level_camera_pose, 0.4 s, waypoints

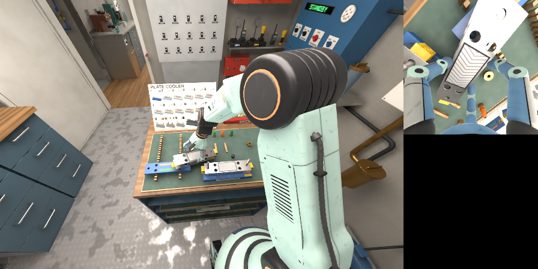R -35 598 396, -24 97 -3, -40 -7 91, 69, tips 0 -47 147, 34 22 147, -34 22 147. Base. Head -5 49. Camera 680, 0 75 66, 100 0 0
R491650349476597497460493591069t500500500i500500500m500500500 B500500500 E500500

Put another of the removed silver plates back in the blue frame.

R491635350495600500471498596055t500517498i496490499m503492499
